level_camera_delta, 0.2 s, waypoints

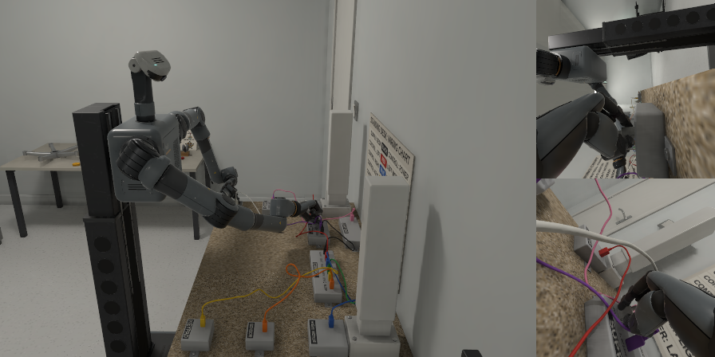R 201 756 1600, 63 77 10, 47 -48 74, 0, tips 6 40 121, 24 57 126, 6 45 63, -14 43 56. L -150 753 1799, 58 43 -69, 57 38 73, 0, tips 15 -36 122, 25 -60 126, 6 -45 64, -14 -43 56. Base. Camera 808, 0 34 94, 100 0 0

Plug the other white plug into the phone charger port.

R503503497499501500500t513527488i497464479m500500500r500500500 L503509501501500500500t507473488i498535480m500500499r500500500 B500500500
